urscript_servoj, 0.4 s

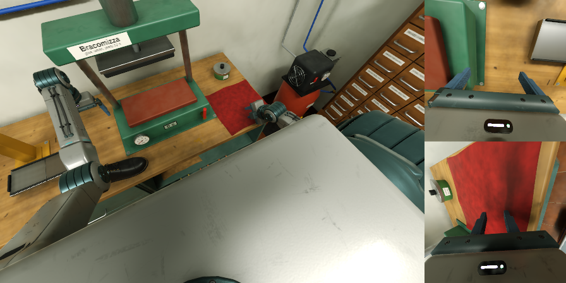R joints -17 40 105 31 -44 -80, 491 -452 890, 65 2 -76, -76 -3 -65, 38. L joints 44 0 63 0 -107 0, 724 240 1002, 0 0 -100, 0 100 0, 110. Torso joints 905. Camera 110 -29 1596, 40 -21 -89, -46 -89 0
servoj([-0.2901, 0.6931, 1.8259, 0.5426, -0.7755, -1.3903]) # right
rq_move(166) # right
servoj([0.7748, -0.0006, 1.0915, -0.0013, -1.8660, 0.0008]) # left
rq_move(0) # left
set_torso([0.905])

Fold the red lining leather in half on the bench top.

servoj([-0.3835, 0.7416, 1.8706, 0.5238, -0.7270, -1.3191]) # right
rq_move(162) # right
servoj([0.7781, -0.0022, 1.0861, -0.0035, -1.8644, 0.0010]) # left
